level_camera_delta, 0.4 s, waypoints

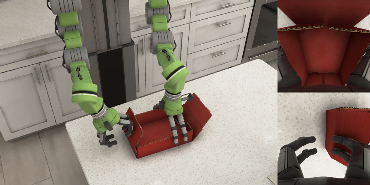R -92 864 779, 40 91 9, 85 -40 34, 36, tips 18 -26 131, 18 26 131, -18 26 131, -18 -26 131. L 91 890 854, -6 100 -4, 35 -2 -94, 126, tips 18 101 127, 18 -103 128, -18 -103 128, -18 101 129. Base. Camera 923, -2 64 77, 100 3 0

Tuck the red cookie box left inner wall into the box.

R544502516503499493501t500500500i500500500m500500501r500501500 L500506502502500500500t500501500i500501501m500500500r500499501 B500500500
